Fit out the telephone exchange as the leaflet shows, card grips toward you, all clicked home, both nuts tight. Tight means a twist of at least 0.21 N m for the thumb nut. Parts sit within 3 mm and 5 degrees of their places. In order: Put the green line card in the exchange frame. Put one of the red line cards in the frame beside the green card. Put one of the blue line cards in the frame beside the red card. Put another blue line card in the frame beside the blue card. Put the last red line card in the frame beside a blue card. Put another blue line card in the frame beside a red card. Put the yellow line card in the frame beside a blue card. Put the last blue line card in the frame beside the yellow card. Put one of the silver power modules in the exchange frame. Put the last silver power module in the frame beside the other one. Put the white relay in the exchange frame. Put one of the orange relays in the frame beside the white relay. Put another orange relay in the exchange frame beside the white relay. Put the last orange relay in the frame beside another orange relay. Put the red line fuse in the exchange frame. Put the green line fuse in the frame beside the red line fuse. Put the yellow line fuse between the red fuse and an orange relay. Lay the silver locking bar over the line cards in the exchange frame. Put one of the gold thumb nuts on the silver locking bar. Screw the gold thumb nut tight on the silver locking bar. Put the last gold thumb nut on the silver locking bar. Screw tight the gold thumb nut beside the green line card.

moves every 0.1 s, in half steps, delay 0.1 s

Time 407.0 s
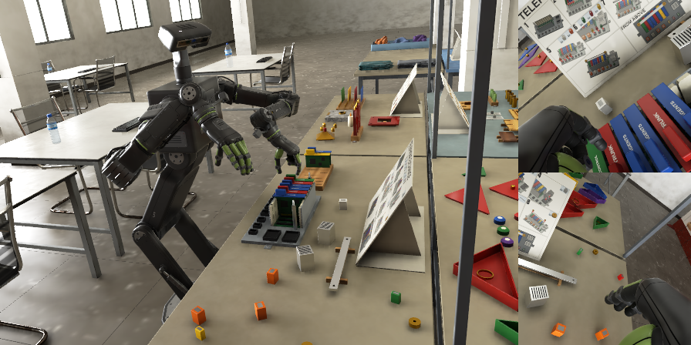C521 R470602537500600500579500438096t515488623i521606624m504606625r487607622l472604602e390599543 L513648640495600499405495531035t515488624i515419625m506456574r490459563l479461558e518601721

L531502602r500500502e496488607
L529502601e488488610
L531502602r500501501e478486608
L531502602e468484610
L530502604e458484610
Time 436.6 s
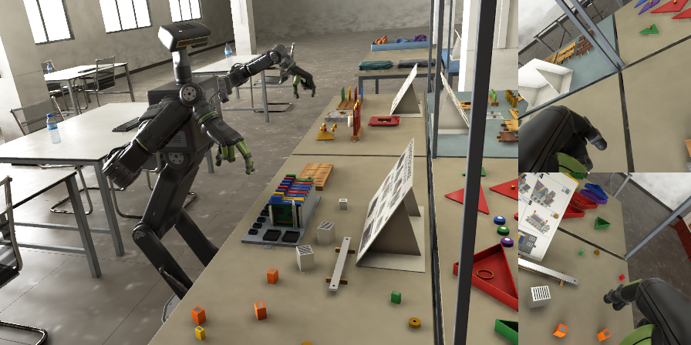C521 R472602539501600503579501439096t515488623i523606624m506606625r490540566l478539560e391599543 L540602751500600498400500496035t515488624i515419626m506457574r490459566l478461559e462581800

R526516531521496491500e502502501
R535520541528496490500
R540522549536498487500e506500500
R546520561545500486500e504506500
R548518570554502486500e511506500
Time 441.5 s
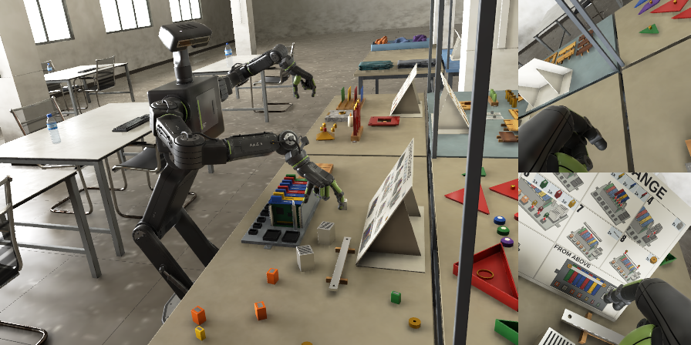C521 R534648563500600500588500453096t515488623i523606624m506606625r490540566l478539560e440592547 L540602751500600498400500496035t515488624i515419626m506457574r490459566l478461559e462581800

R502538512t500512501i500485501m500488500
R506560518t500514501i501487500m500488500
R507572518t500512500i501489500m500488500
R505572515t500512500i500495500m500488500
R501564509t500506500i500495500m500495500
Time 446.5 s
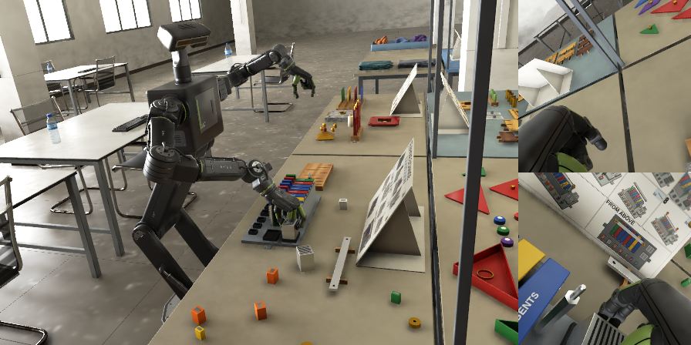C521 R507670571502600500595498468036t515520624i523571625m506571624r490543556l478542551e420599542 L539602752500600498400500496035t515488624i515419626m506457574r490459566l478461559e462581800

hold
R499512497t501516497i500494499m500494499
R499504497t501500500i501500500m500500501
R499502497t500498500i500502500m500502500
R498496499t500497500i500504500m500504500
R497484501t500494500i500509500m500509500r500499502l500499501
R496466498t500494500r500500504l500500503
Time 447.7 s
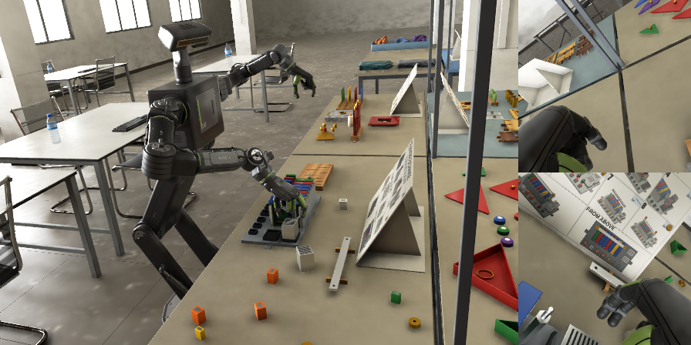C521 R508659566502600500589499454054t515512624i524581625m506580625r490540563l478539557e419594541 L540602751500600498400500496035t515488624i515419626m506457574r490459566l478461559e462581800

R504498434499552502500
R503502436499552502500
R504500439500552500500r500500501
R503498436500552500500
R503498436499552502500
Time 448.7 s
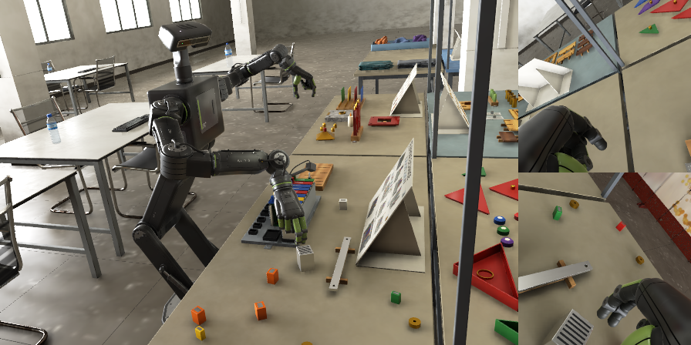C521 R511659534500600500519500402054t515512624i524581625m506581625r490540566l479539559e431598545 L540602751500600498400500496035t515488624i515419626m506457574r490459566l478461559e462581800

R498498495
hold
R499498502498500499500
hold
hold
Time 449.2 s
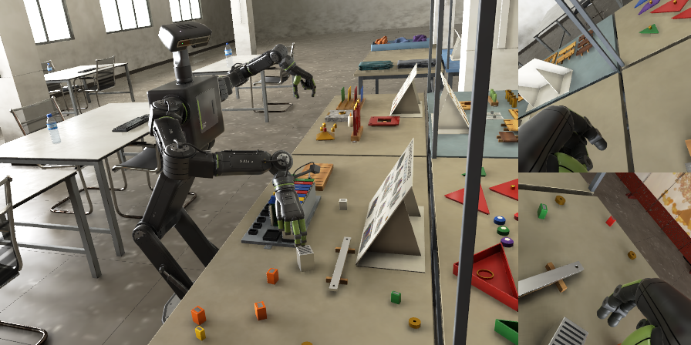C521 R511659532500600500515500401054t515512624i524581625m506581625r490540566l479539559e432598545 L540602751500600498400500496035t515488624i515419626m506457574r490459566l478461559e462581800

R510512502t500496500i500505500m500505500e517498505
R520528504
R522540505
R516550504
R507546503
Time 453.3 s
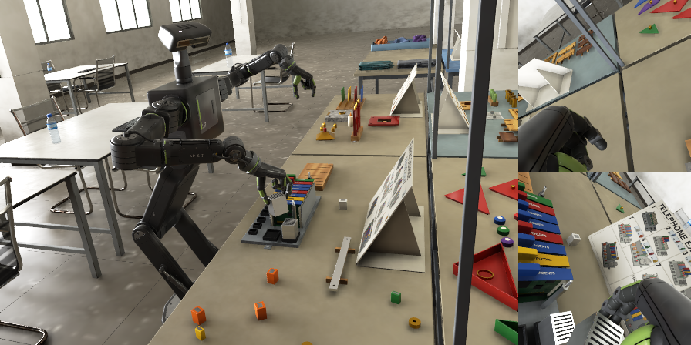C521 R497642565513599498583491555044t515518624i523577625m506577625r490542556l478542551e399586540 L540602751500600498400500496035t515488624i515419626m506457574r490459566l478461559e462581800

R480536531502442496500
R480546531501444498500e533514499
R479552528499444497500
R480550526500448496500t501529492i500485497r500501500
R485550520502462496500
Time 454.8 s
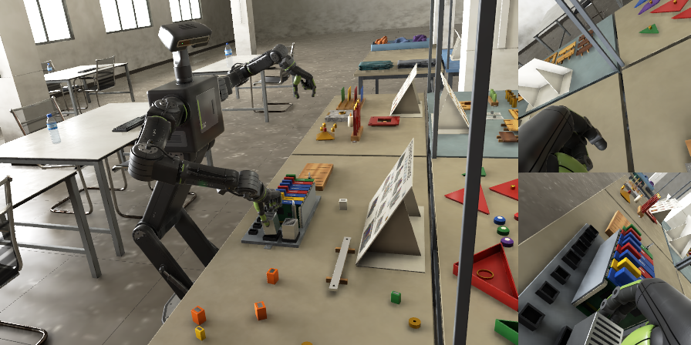C521 R490666576516598510532486594044t514518624i525576625m506577625r490543556l478542551e409595541 L540602751500600498400500496035t515488624i515419626m506457574r490459566l478461559e462581800

R490506498t503529493i498485497
R487500495499500502500
R494498498494500508500
R505500504489500515500
R511504509490500519500
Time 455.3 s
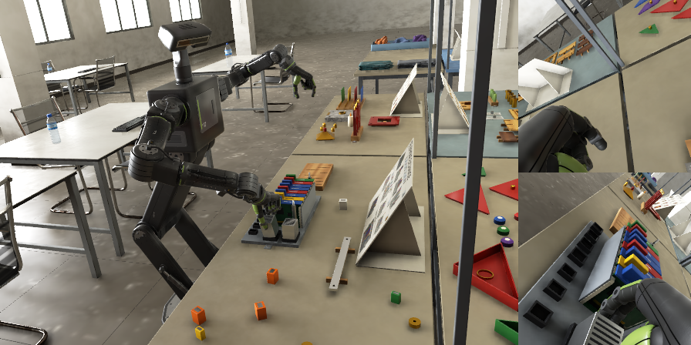C521 R490667576508600505533493594044t514517624i524576625m506577625r490543556l478542551e411595541 L540602751500600498400500496035t515488624i515419626m506457574r490459566l478461559e462581800

R512506507490502518500
R508510506493500510500
R503516503
R497522503t504529492e508502501
R495526502
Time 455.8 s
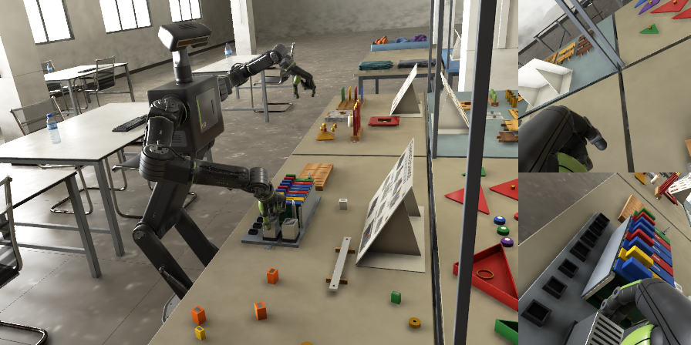C521 R491669576502600501534499594044t514517624i524576625m506576625r490543556l478542551e417596541 L540602751500600498400500496035t515488624i515419626m506457574r490459566l478461559e462581800

R497520501
hold
hold
R497512501t502523496i499490499m500490498
R497506501t501508499i500496499m500497499
R497502501t500499500i500501500m500501500
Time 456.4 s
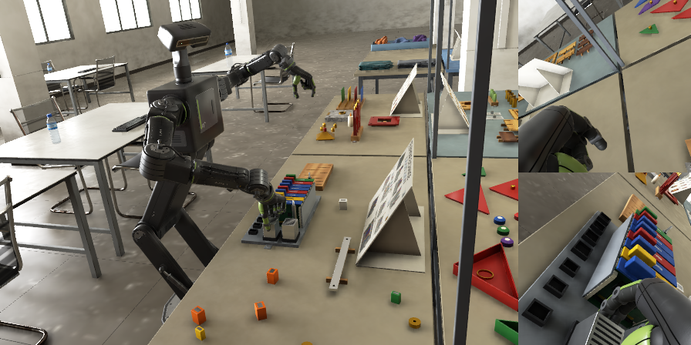C521 R491670577502600501533499594045t514516624i524575625m507576624r490543556l478542551e417596541 L540602752500600498400500496035t515488624i515419626m506457574r490459566l478461559e462581800

R497498501t500497500i500503500m500503500
R498486499t500496500i500505500m500505500
R496468498t500493500i500509500m500509501r500498503l500498503
R491450490501504498500i500507500m500506501r500498506l500499503
R484444476499510497500t501497500r500500505l501498505
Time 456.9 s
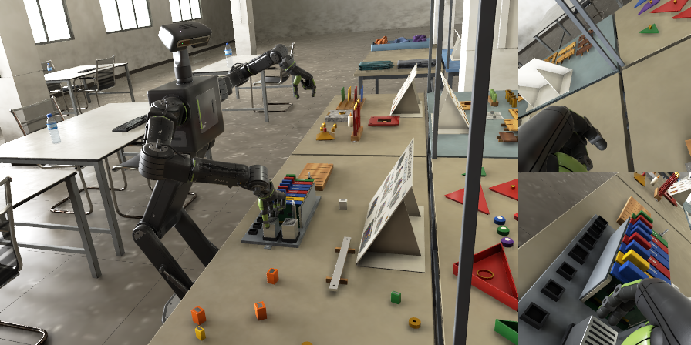C521 R491664576502600501534498594062t514508624i524585625m507585625r490541559l478541553e415594541 L540602751500600498400500496035t515488624i515419626m506457574r490459566l478461559e462581800

R471462446498518495500t501500500r500500503l501499503
R458488419497526492500i499500500r500500502
R451500405495530491500r500500502l500500502
R449504405495532491500r500500502
R451504405494532493500r500500502l500500502
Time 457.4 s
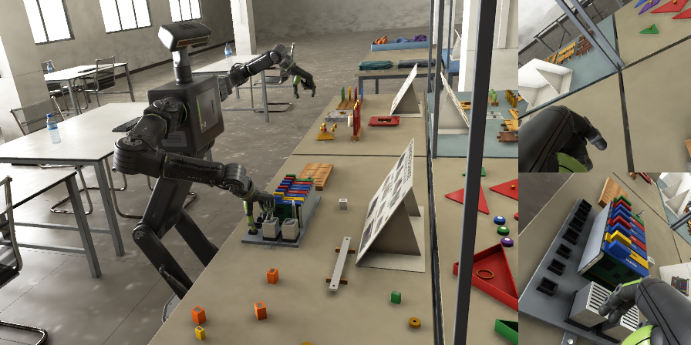C521 R481659555508600496556498583062t515508624i523585625m507585625r490541564l478540557e396587540 L540602751500600498400500496035t515488624i515419626m506457574r490459566l478461559e462581800

R454502404492532492500l500500502
R455502405492530492500r500499501
R453502406492530492500r500499501
R453502406492532494500r500499501l501499501
R455502405492532494500
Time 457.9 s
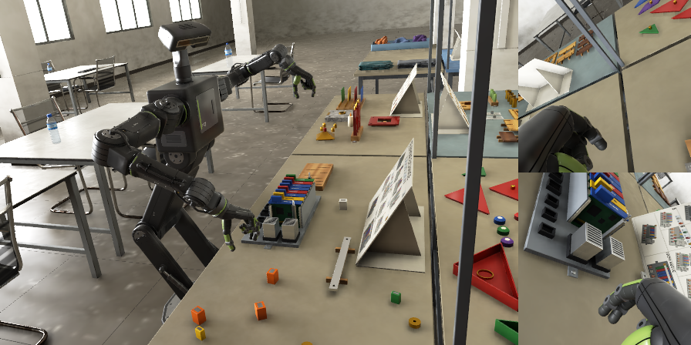C521 R468660528512598486578499563062t515508624i523585625m507585625r490540566l478539559e384581543 L540602751500600498400500496035t515488624i515419626m506457574r490459566l478461559e462581800

R455504405492532494500
R456504408491530496500
R456502408489530495500
R455502407489532495500e488502502
R453502406490532498500e496506500
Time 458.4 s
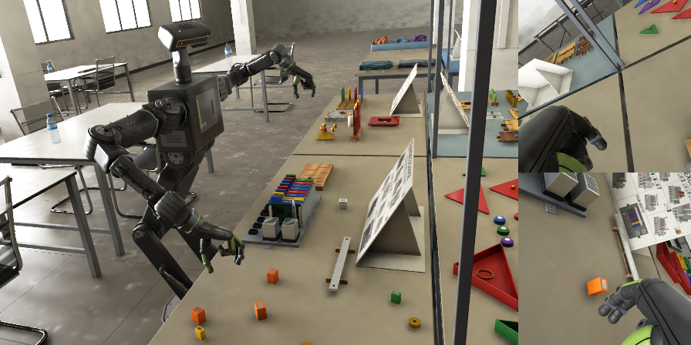C521 R456662501511596475593499537062t515508624i523585625m507585625r490540566l479539560e380580544 L540602751500600498400500496035t515488624i515419626m506457574r490459566l478461559e462581800

R455502405490532498500e503506497
R456502408490530498500e511506494
R460504416490528498500e515508495
R468502432491524501500e514508493
R476500453493518501500e510506498
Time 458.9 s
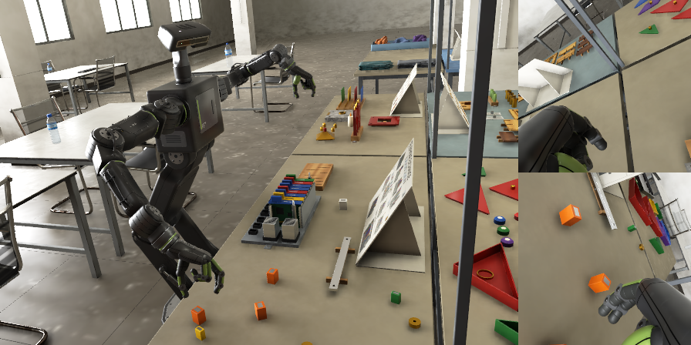C521 R444663476503593464600500509062t515508624i523585625m507585625r490540566l479539560e383582543 L540602751500600498400500496035t515488624i515419626m506457574r490459566l478461559e462581800

R489498476e506504496
Re502502501
R500498500498500499500
hold
hold
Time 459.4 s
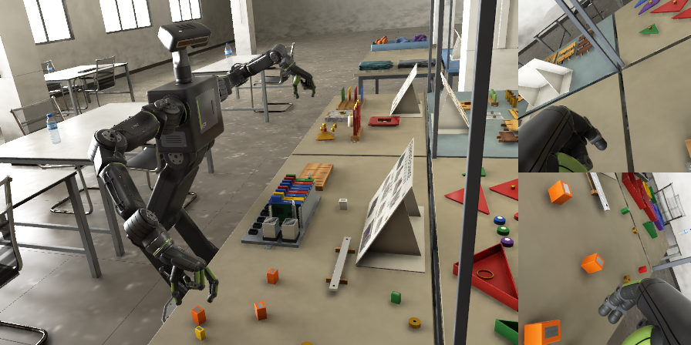C521 R443663474503593463600500507062t515508624i523585625m507585625r490540566l479539560e383583543 L540602751500600498400500496035t515488624i515419626m506457574r490459566l478461559e462581800

hold
hold
R501496503
R502496505
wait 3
R516496520500496500500t500506500i500494500m500495500
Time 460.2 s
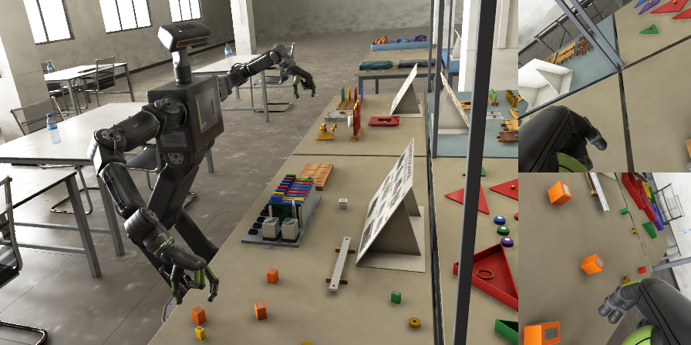C521 R443663474503593463600499507062t515508624i523585625m507585625r490540566l479539560e383582543 L540602751500600498400500496035t515488624i515419626m506457574r490459566l478461559e462581800

R532492542500490500500
R548488561500484500500t500506500i500495500m500495500
R559484575500482500500t500504500i500495500m500495500
R567484583500480500500t500504500m500496500
R569486583500478500500i500499500m500498500l500500499
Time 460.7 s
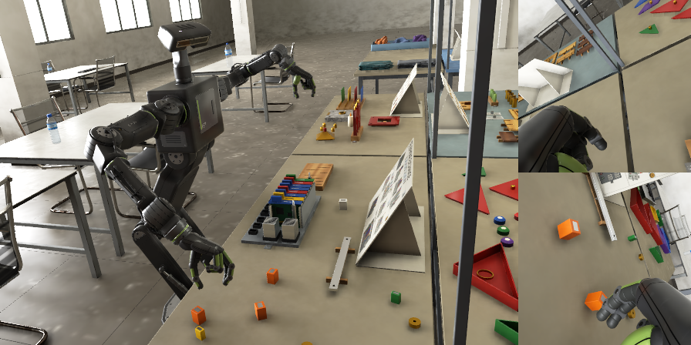C521 R459660493509593464597500523045t515516624i523576625m506577625r490540566l479539560e381580544 L540602751500600498400500496035t515488624i515419626m506457574r490459566l478461559e462581800

R567488583500480500500t500511499i500495500m500495499r500501498l500501498
R566488586500480500500t500503500i500499500m500498500r500501500l500501500
R567490587502478501500t500509499i500495500m500495499r500500498l500500499
R567492587502478501500t500495500i500502500m500502500r500500501l500500501
R566492586501480498500
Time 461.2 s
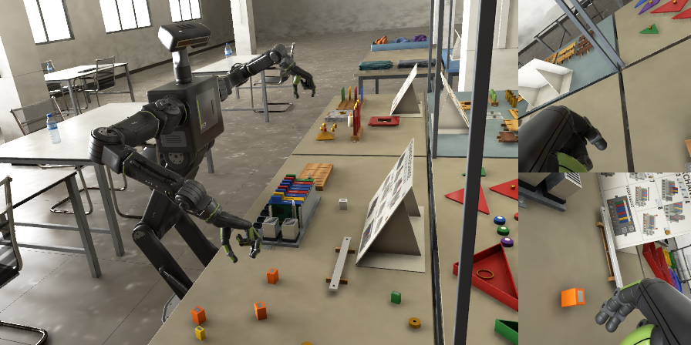C521 R476658514515593466591500540034t515524624i523573625m506573625r490540565l479539559e384582543 L540602751500600498400500496035t515488624i515419626m506457574r490459566l478461559e462581800

R566492585501480498500t500494501m500503501
R566494585500478500500
R566494585500478500500
R566494585500480500500e552518490
R566496585500480500500e560518493
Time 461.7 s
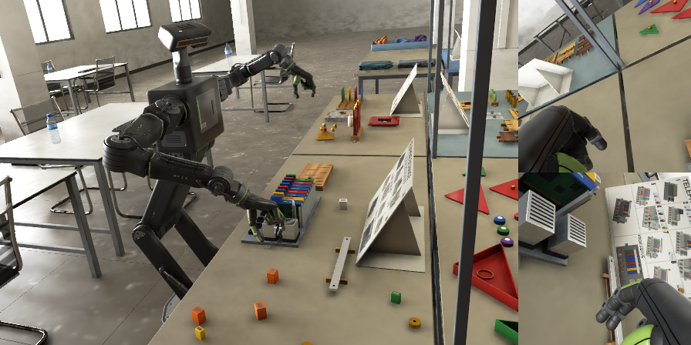C521 R497656540522593470581500559043t515518624i523576625m506576626r490541566l479539560e395587541 L540602751500600498400500496035t515488624i515419626m506457574r490459566l478461559e462581800

R566496585501478498500e565520495
R566500586503478499500
R566498585500480500500
R566498585500480500500
R567498583501478498500
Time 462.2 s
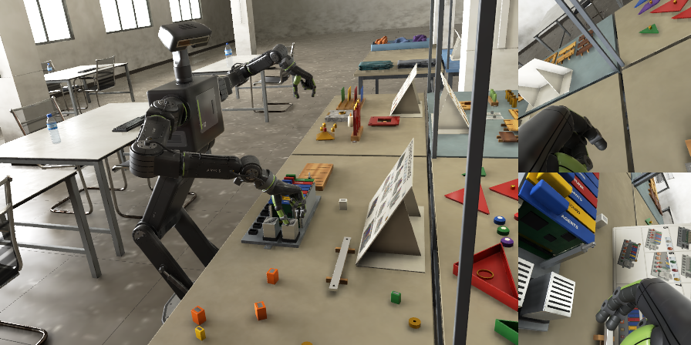C521 R516656563527593475567500574043t515518624i523576625m506576626r490541566l479539560e414594541 L540602751500600498400500496035t515488624i515419626m506457574r490459566l478461559e462581800

R565500582501478498500
R565500582500480500500e585514521
R567500583498480499500e589510527
R565502582498478499500
R563506583501478498500
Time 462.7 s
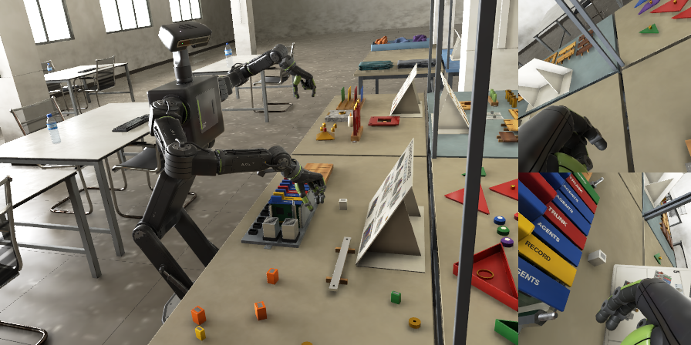C521 R533657584531593480552501585043t515518624i523576625m506576626r490541566l479539560e438599547 L540602751500600498400500496035t515488624i515419626m506457574r490459566l478461559e462581800

R565506582501480498500
R565506582500480500500
R565506582501480498500
R565508582501480498500e580510568
R562510580500480500500
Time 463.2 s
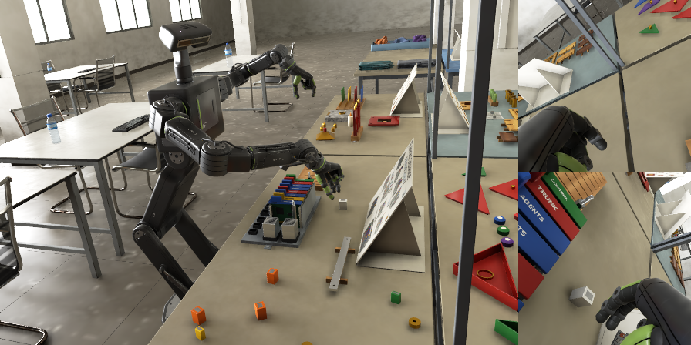C521 R551660607535593487535500594043t515518624i523576625m506576626r490541566l479539560e460603563 L540602752500600498400500496035t515488624i515419626m506457574r490459566l478461559e462581800

R559510575501480498500
R546510561501484498500
R532506542501490498500
R516502520501494498500
R502500505
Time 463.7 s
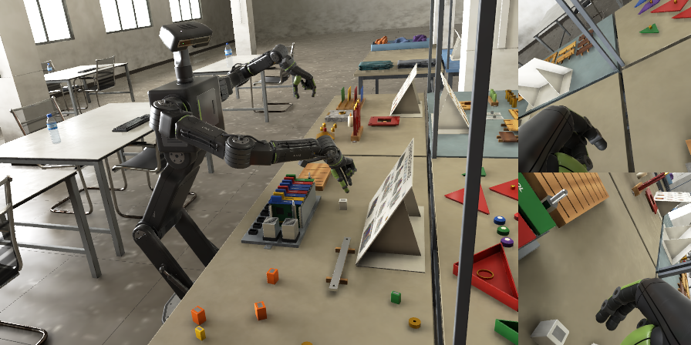C521 R563663622536593492522499597043t515518624i523576625m506576626r490541566l479539560e472606580 L540602752500600498400500496035t515488624i515419626m506457574r490459566l478461559e462581800

hold
hold
hold
hold
R497498497
R495496496
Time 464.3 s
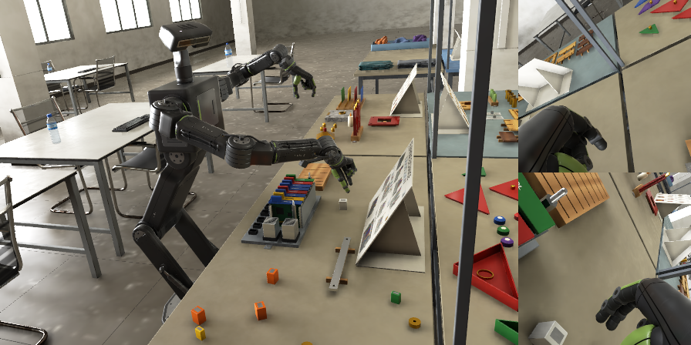C521 R563663622537593492522499598043t515518624i523576625m506576626r490541566l479539560e472606580 L540602752500600498400500496035t515488624i515419626m506457574r490459566l478461559e462581800

hold
hold
hold
R488516502500502500500t500502500m500499500
R479534504t500507499i500498500m500497499l500500499
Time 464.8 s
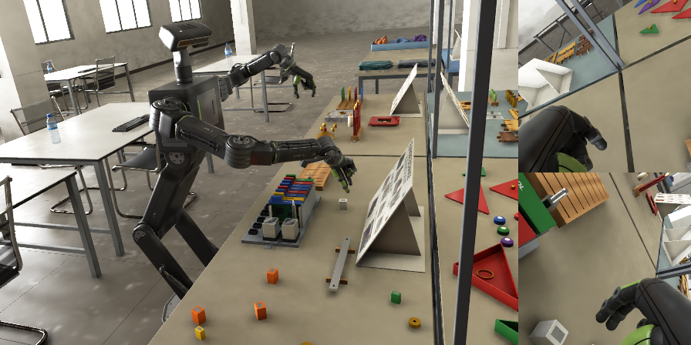C521 R562664622537593492523499597042t515518624i523576625m506575626r490541566l479539560e472607579 L540602752500600498400500496035t515488624i515419626m506457574r490459566l478461559e462581800

R475550502t500503500i500497500m500497500l500499500
R478554501500502500500t500507499i500497500m500497499r500500499l500500499
R485552500t500499500i500501500m500501500r500499500l501500500
R494540500t500498500i501500500m500501500e501514513
R498520499r500500501
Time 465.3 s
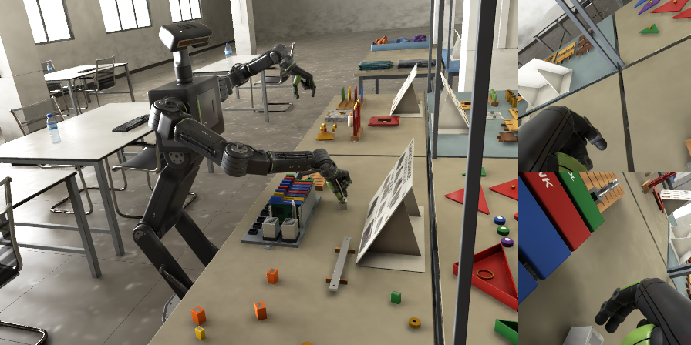C521 R558677623536593492524499597035t515523624i523574625m506573625r490540566l479539559e469614580 L540602751500600498400500496035t515488624i515419626m506457574r490459566l478461559e462581800

Ri500499500
R497498501
hold
Rt500504500i500496500m500496500
hold
Rt500504500i500496500m500495500
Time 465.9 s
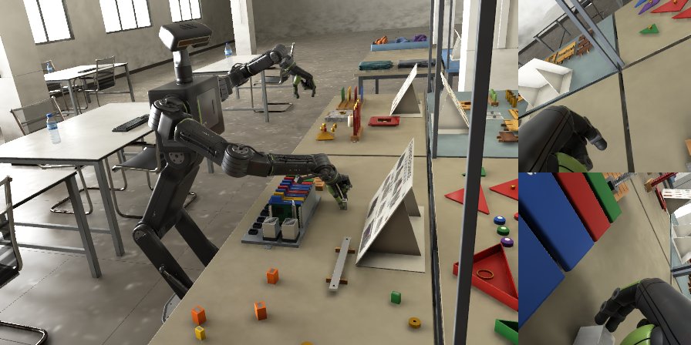C521 R558678623536593492524499597031t515524624i524570625m506570625r490540566l479539559e469614580 L540602752500600498400500496035t515488624i515419626m506457574r490459566l478461559e462581800

Rt500503500i500496500m500496500
Rt500503500i500496500m500496500
Rt500503500i500496500m500496500
Rt500503500i500496500m500495500
Rt500501500i500496500m500495500
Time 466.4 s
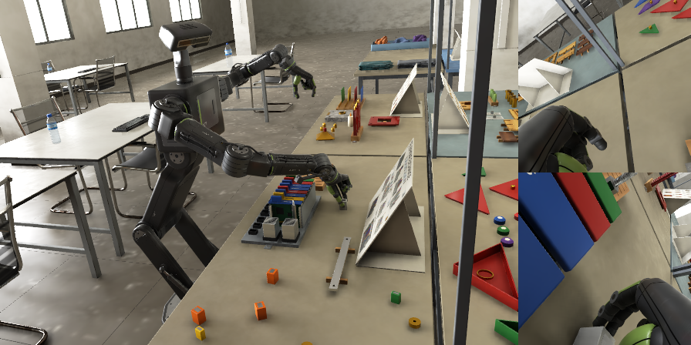C521 R558678623536593492524499597022t515528624i524565625m506565625r490540566l479539559e469614581 L540602752500600498400500496035t515488624i515419626m506457574r490459566l478461559e462581800

Rt500503499i500499499m500499499
Rt501513497i499496499m499496498r500500498l500500499
R498492499t502522493i498492497m499492496r500500497l500500497
R498474499t502523492i498490497m499490496
R498456499t502522492i499488496m500488495r500500497l501500497
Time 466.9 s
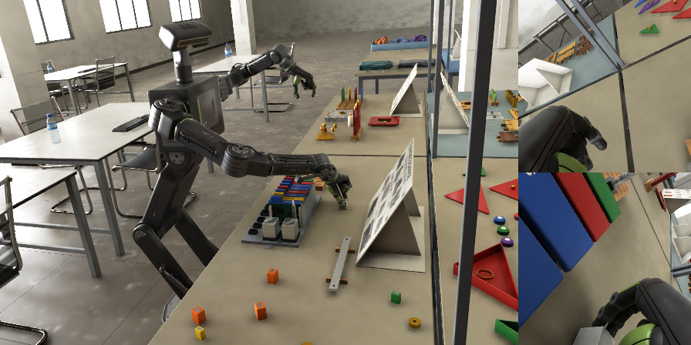C521 R558676623536593492524500597019t516530624i523564625m506564625r490540564l479539557e469613580 L540602752500600498400500496035t515488624i515419626m506457574r490459566l478461559e462581800

R496444498r500500497
R496442498t501521493r500500497l500501498
R498450499r500500497l500500498
R498462499500500500500
R498478499r500501497l500501498
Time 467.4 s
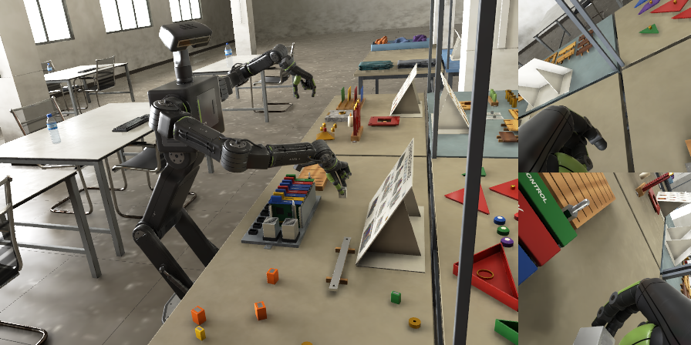C521 R558664623536593492524500597019t516530624i524564625m507564625r491540560l479540554e469607576 L540602751500600498400500496035t515488624i515419626m506457574r490459566l478461559e462581800

hold
hold
Rr499501499l500501499 B500499499
B502494490
B506485473
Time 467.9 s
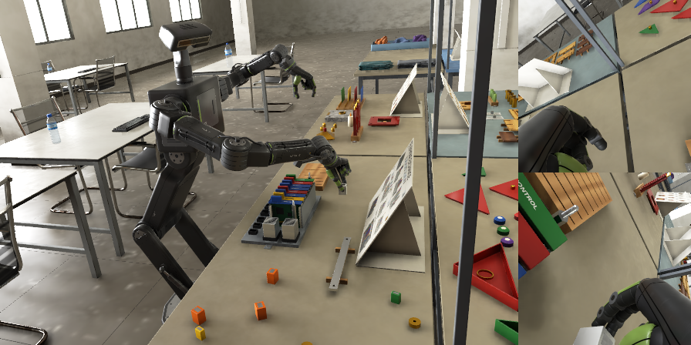C521 R558663621536593491525500597019t515530624i524564625m507564625r490542557l478542551e468606574 L541603750500600498400500497035t515488624i515419626m506457574r490459566l478461559e463581798

Rr500501499 B510476455
B513469444
B514466440
B513468443
B510474454
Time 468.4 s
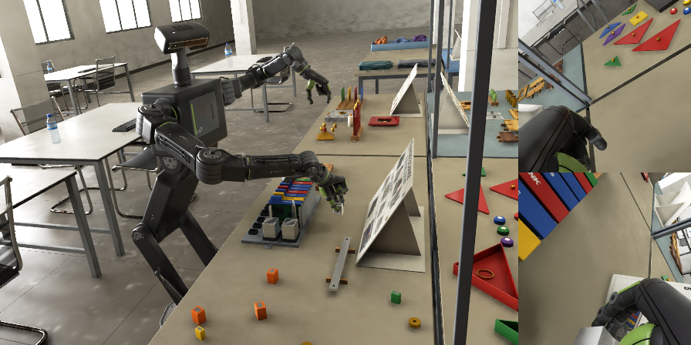C521 R545664574533593485544499590019t515530624i524564625m507564625r490542556l478542551e447606548 L554602704500600499402500517035t515488624i515419626m506457574r490459566l478461559e488581769

B506483470
B502493488
hold
hold
hold
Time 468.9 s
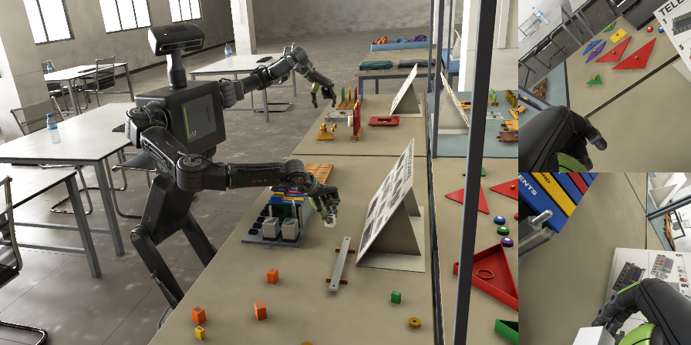C521 R539662565533593482548500588019t515530624i524564625m507564625r490542556l478542551e441606542 L555602694500600498402500522035t515488624i515419626m506457574r490459566l478461559e492581761

hold
hold
hold
hold
hold
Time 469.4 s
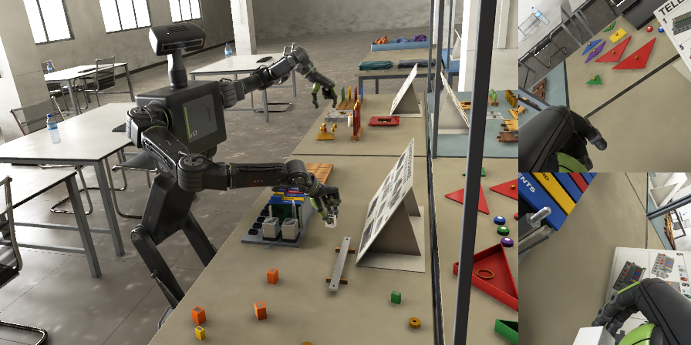C521 R539663564533593482548500588019t515530624i524564625m507564625r490542556l478542551e441606542 L555602693500600498403500522035t515488624i515419626m506457574r490459566l478461559e492581760

hold
R487482514501500498500
R476466531502498496500
R466454551502496496500
R459446567502496494500
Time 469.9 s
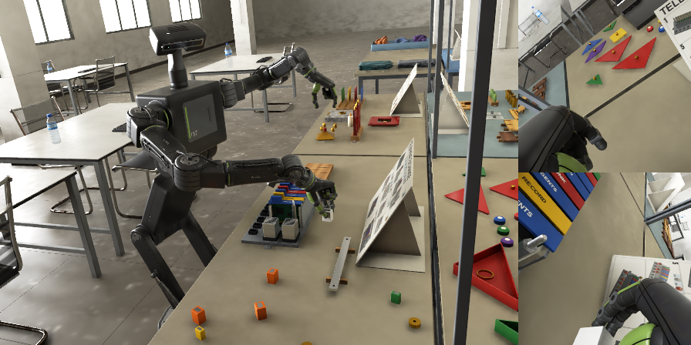C521 R535657571535592483547498588019t515530624i524564625m507564625r490542556l478542551e437604538 L555602693500600498403500522035t515488624i515419626m506457574r490459566l478461559e492581760

R454448578502494494500
R450454581502494494500e484476482
R448462582503494493500
R447468584503494493500
R444476585505494493500
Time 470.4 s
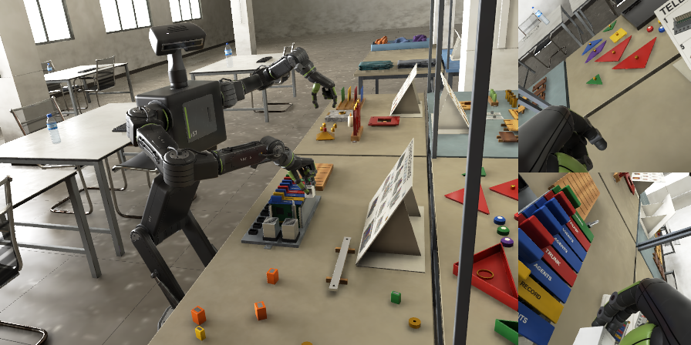C521 R523645594542590487542494591019t515530624i524564625m507564625r490542556l478542551e433599534 L555602693500600498403500522035t515488624i515419626m506457574r490459566l478461559e492581760

R444482587505494493500t502522492r500501499
R443488589502494494500
R444492591502492494500
R444498591505492493500
R444502591505494493500
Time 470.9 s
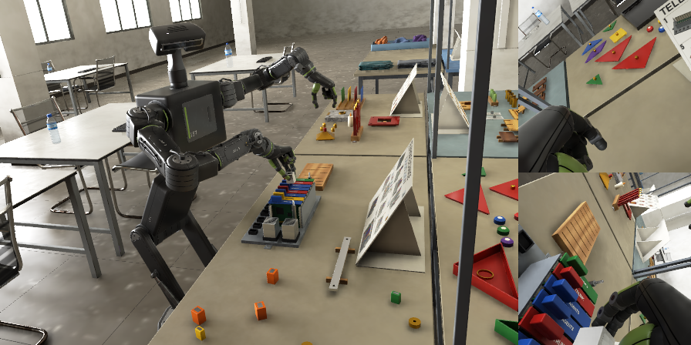C521 R508643618548588493536488593018t516530624i524564625m507564625r490543556l478542551e435605537 L555602693500600498403500522035t515488624i515419626m506457574r490459566l478461559e493581760

R445508590505494493500
R446516588503494493500
R449530580503494493500
R454548572502494494500
R471570544502496496500
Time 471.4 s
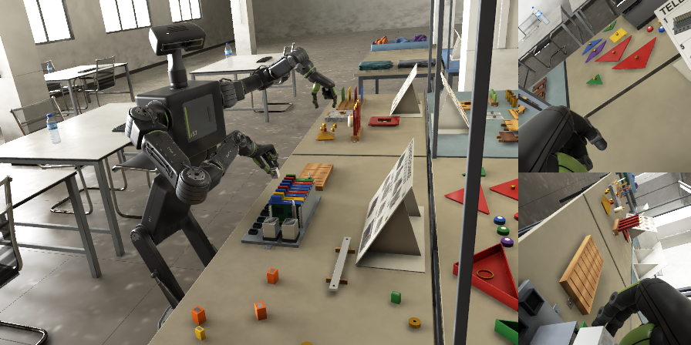C521 R495650642553585498530483594018t516530624i524564625m507564625r490543556l478542551e438622549 L555602694500600498403500522035t515488624i515419626m506457574r490459566l478461559e493581760

R487586516
R496578500
R496558498
R496530498
hold
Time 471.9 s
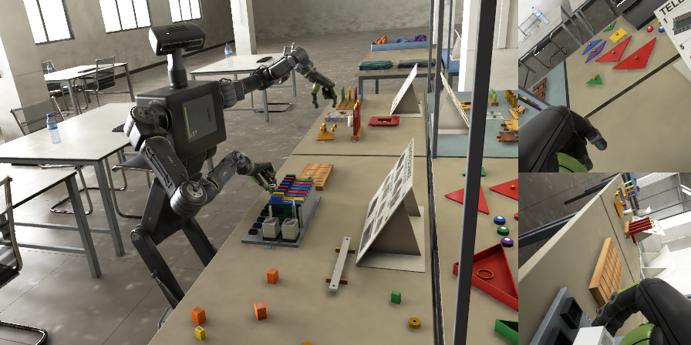C521 R493668644554584499529483594018t516530624i524564625m507564625r490543556l478542551e431632552 L555602693500600498403500522035t515488624i515419626m506457574r490459566l478461559e493581760

hold
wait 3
R499498497
hold
hold
hold
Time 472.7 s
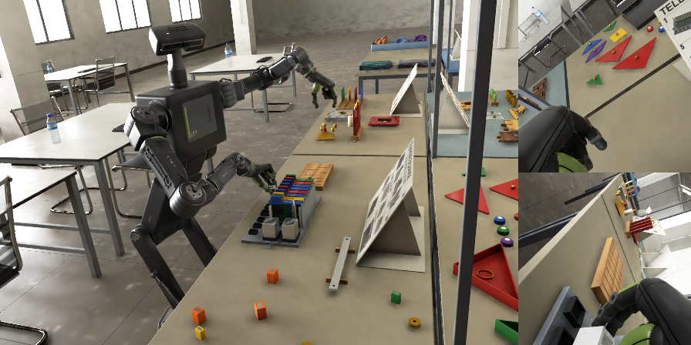C521 R493668643554584499529483594018t516530624i524564625m507564625r490543556l478542551e431632552 L555602693500600498403500522035t515488624i515419626m506457574r490459566l478461559e493581760

R496508498503500499500e496500498
R496518498505500498500
R496520498
R496518498
R491508496
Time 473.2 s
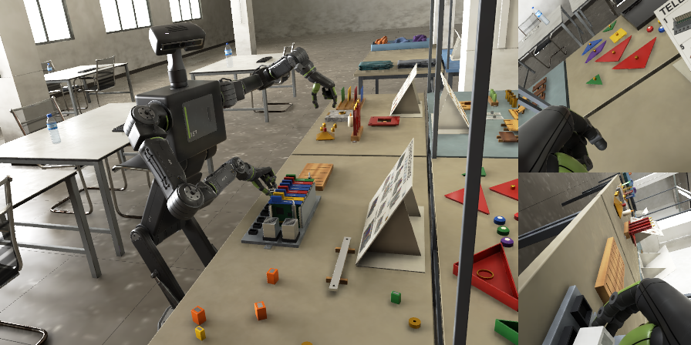C521 R493672643554584501529480594018t516530624i524564625m507564625r490543556l478542551e429633552 L555602693500600498403500522035t515488624i515419626m506457574r490459566l478461559e493580760

R485500494
R493498497493500510500t503522492i498488496
R503500503486500522500
R510504507484500528500
R510504507485500526500
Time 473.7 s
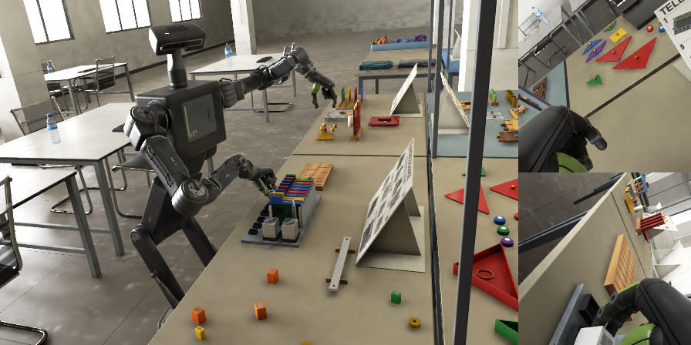C521 R493673643543590494531491595018t516530624i524564625m507563625r490543556l478542551e437628553 L555602694500600498403500522035t515488624i515419626m506457574r490459566l478461559e493580760

R506508502491500516500
R502514501
R500520500499500502500
R499522497
R499516497
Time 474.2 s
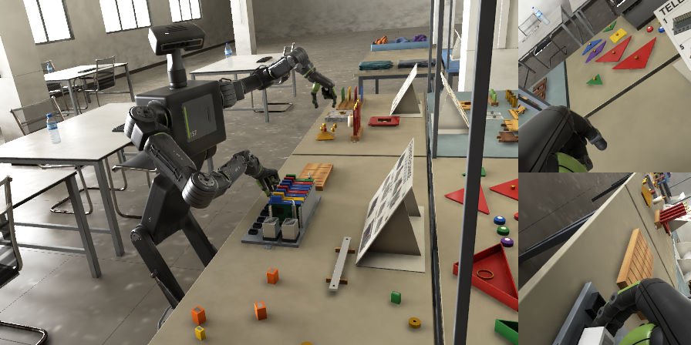C521 R494675644537592491531497595018t515529624i524563624m507563624r490543556l478542551e441626556 L555602693500600498403500522035t515488624i515419626m506457574r490459566l478461559e493580760

hold
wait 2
R499510497t503517495i498492498m499492497
R499506497t501506498i499497499m500497499
R499502497t500499500i500501500m500501500
R499498497t500497500i501503500m500503500
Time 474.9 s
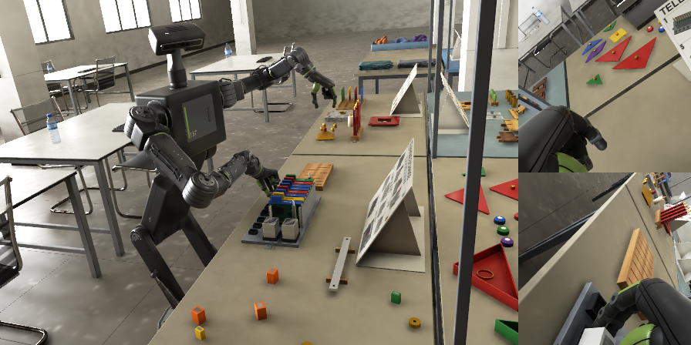C521 R494675644536593490531498595021t515528624i523563625m506564625r490543556l478542551e441626556 L555602694500600498403500522035t515488624i515419626m506457574r490459566l478461559e493581760

R499484497t500495500i501505500m500505500
R498468495t500494500i500507500m500507500r500498504l500499501
R494450489501502498500t500496501i500505501l500498505
R489442474501504498500m500502501r500498507l500499504
R478458443500510500500l500499502e478470454
